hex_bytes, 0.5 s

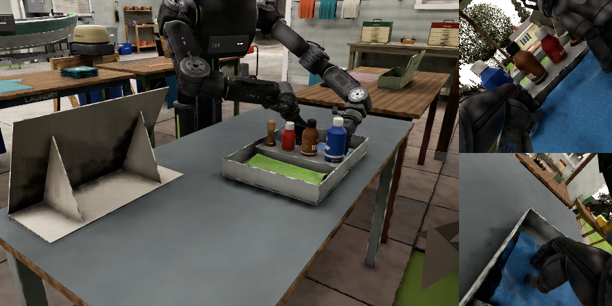R 225 429 1168, -6 100 -6, 72 9 69, 18, tips 13 26 103, 18 56 105, 3 56 105, -11 52 102, -23 54 92. L 345 425 1056, -14 98 -16, 63 21 75, 0, tips 16 -41 101, 18 -53 107, 3 -47 105, -11 -42 102, -23 -44 92. Base. Camera 1260, 0 37 93, 100 0 0

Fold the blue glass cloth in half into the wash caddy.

7E28568037FE80681BC0B7FD7F38027FF7F980A8007FD8048007EB8007FF7F48007E37F77FE800800800FFF800800800800800800800800800800800800800800800800800800
